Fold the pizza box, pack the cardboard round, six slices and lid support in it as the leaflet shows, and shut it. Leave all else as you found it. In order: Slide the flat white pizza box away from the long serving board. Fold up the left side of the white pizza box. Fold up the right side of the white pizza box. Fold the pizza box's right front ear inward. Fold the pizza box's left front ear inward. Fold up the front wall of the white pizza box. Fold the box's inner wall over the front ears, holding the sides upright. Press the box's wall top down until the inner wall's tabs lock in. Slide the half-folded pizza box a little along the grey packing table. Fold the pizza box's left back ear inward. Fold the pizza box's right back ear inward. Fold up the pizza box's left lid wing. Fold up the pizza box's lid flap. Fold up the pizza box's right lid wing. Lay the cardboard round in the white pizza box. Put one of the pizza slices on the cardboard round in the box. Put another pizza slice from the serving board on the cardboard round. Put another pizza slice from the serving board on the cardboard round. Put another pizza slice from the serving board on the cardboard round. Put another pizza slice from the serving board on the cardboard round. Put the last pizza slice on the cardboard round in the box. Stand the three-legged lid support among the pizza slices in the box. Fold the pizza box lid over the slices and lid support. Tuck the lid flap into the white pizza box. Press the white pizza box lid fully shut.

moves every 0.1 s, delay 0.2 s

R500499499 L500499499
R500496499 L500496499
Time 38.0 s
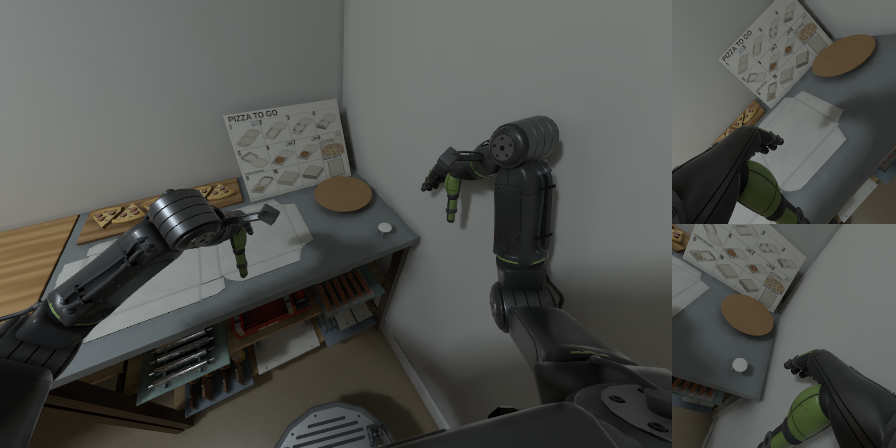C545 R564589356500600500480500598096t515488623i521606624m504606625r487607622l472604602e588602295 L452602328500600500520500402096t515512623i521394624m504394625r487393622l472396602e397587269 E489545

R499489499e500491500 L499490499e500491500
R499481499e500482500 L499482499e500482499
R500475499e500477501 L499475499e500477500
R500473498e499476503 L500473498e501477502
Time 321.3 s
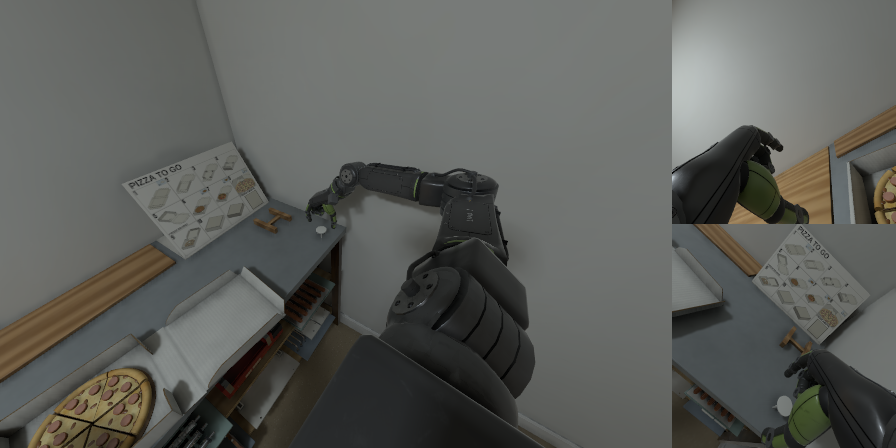C540 R490626400500600500408500540054t515500625i516594625m506543581r490540566l479539560e568564343 L374612231433570524566571476057t515502625i515404626m506456574r490460566l479461560e405577140 E445540

Rt500490498i506507500m500559538
Ri504506499m501546519
Rm502530503
hold
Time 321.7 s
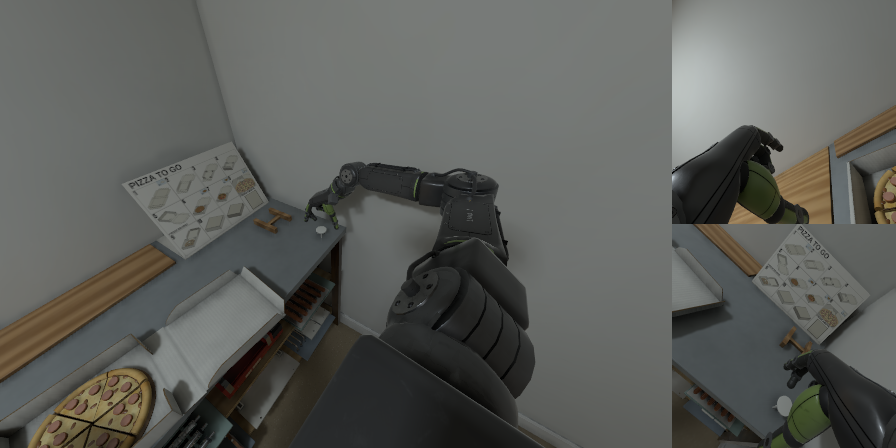C540 R490626400500600500408500540095t515489623i522604625m505595626r490540566l479539560e568564343 L374612231433571524566571476057t515502625i515404626m506456574r490460566l479461560e405577140 E445540

hold
Rm500502500
hold
hold
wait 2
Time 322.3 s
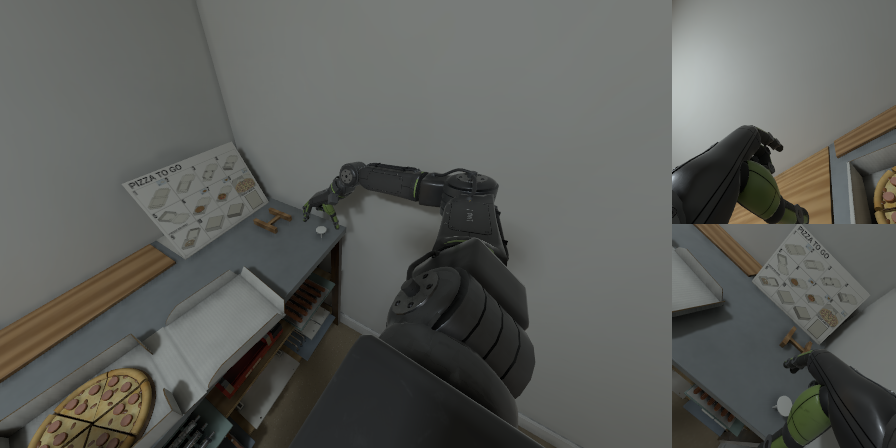C540 R490626400500600500408500540096t515488623i523606624m506606625r490540566l479539560e568564343 L374612231433571524566571476057t515502625i515404626m506456574r490460566l479461560e405577140 E445540

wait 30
R498509518500502500500t500516502i500489501m500489500
R496520536500503500500t500518502i500488501m500488500
R495529538500503500500i501487501m500489500
R496532532501503500500t500504500i501489500m500488500
R498533518t500504500i500495500m500495500
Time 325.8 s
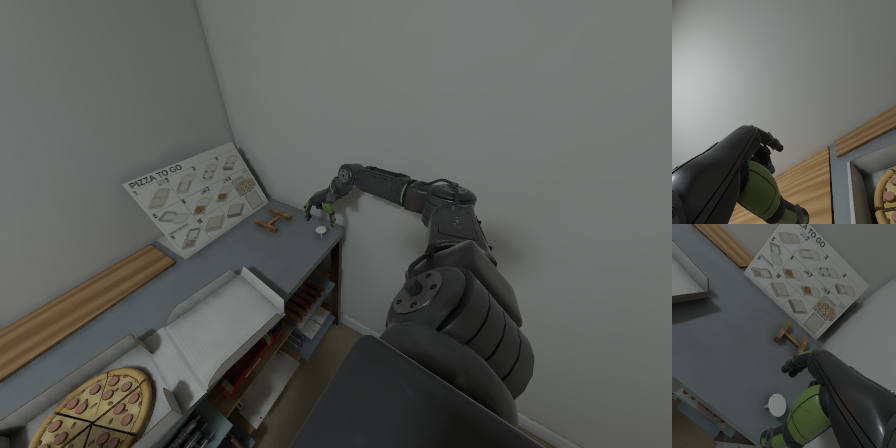C540 R488634412500600499410500543075t515504625i523594625m506595625r490540566l479539559e556575345 L374613231433571524566571476057t515502625i515404626m506456574r490460566l479461560e405577140 E445540

R500532506i500496500m500495500
R501526500t500504500i499500500
R501519498t501515499i500493500m500493499r500501498l500500498
R501509499t501505500i500497500m500497500r499500500l500500499
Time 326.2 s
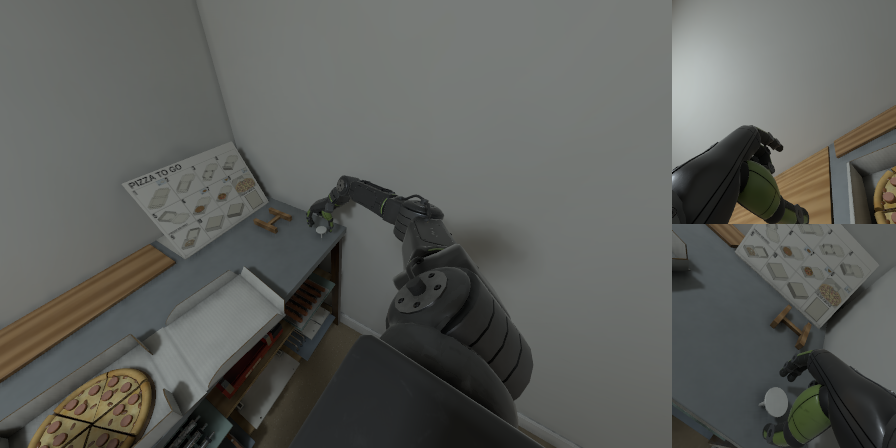C540 R488648417500600500410500544065t515508625i524587626m506588626r490540566l479539559e547583345 L374612230433570524566571476057t515502625i515404626m506456574r490460566l479461560e405577140 E445540

R500502499t501518498i500490500m500490499r500501498l500500498
Rt500492500i500502500m500502500r500500501l500500501
Rr500500501
hold
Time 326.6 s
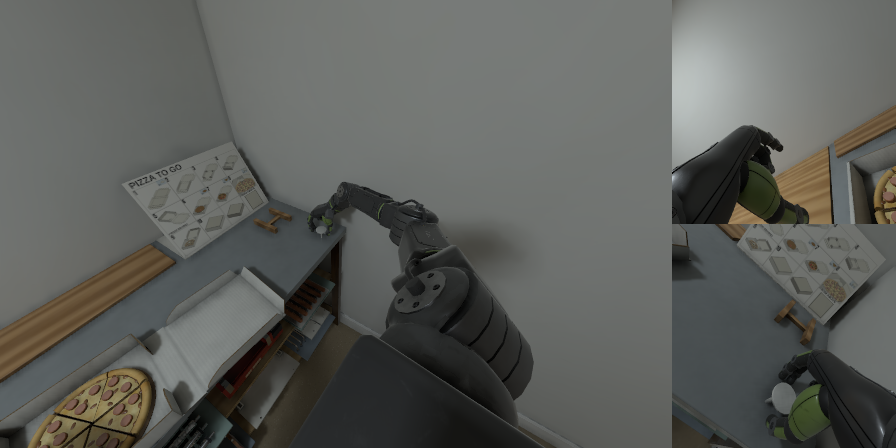C540 R488651417500600500410500545044t516521624i523580626m506581625r490541564l479539558e546585345 L374613230433571524566571476057t515502625i515404626m506456574r490460566l479461560e405577140 E445540

Rm500502500l500500501
Rt500502500i500499500m500499500
Rt500513500i500489500m500488500
hold
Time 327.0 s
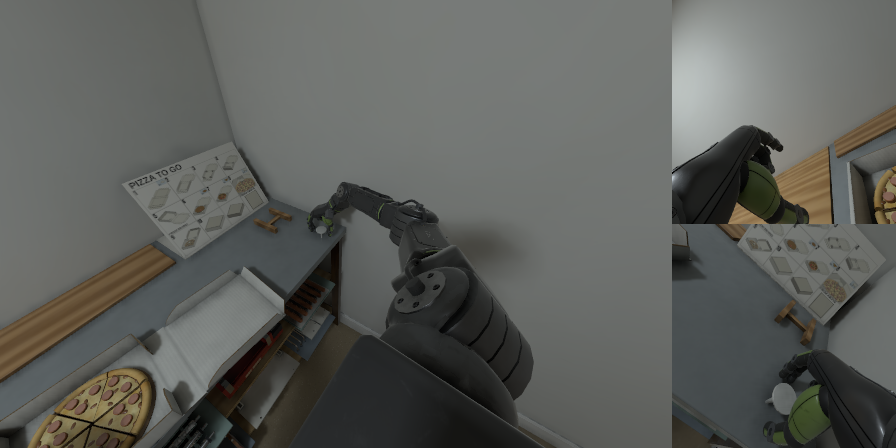C540 R488651417500600500410500545061t515509624i524585626m506586625r490540566l479539560e546585345 L374612230433570524566571476057t515502625i515404626m506456574r490460566l479461560e405577140 E445540

Rt500510500i500489500m500488500
Rt500502500i500498500m500499500l500500499
Rt500502500i500498500m500499500r500500498l500500498
Rt500500499i500498500m500499500r500501500l501500500
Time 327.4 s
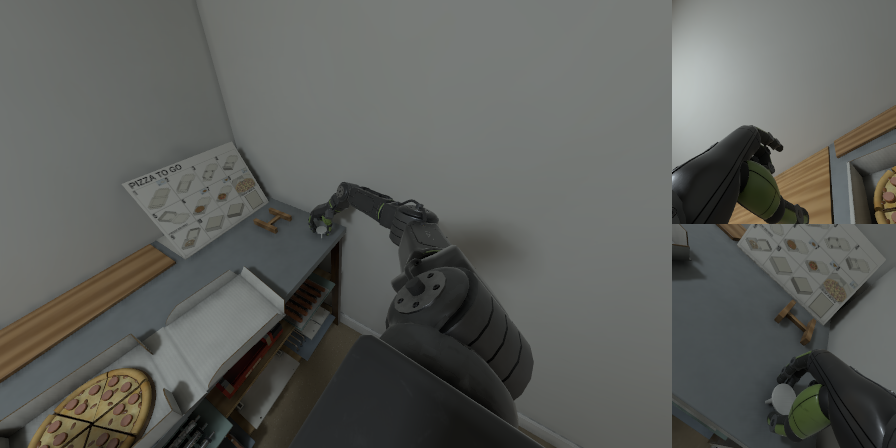C540 R488651417500600500410500545037t515521625i524573626m506573625r490540566l478539560e546585345 L374612230433571524566571476057t515502625i515404626m506456574r490460566l479461560e405577140 E445540

Rt500502499i500496499m500497499r500500499l501500499
Rm500497500r500500498l500500499
Rt500502500r500500497l500500498
Ri500499500l500501498
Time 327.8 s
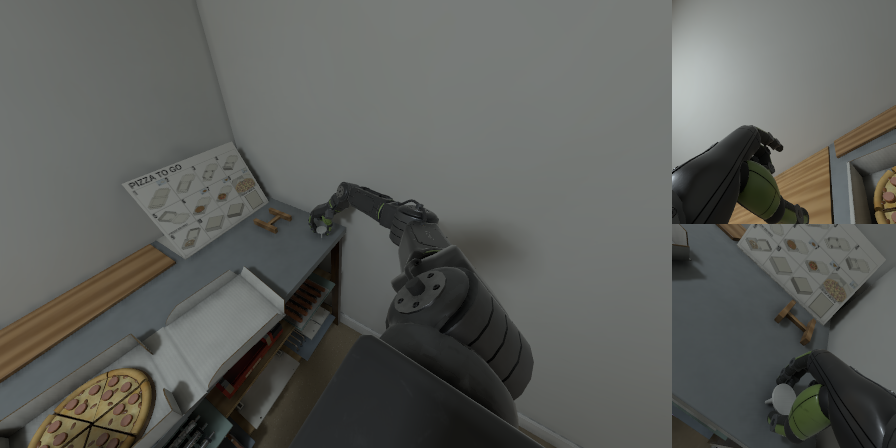C540 R488651417500600500411500545034t516522624i524570625m506572625r490540565l479539558e546585345 L374612230433571524566571476057t515502625i515404626m506456574r490460566l479461560e405577140 E445540

hold
Rt500502500m500498499
R500496499t500503500i500499500r500501499
R500494499
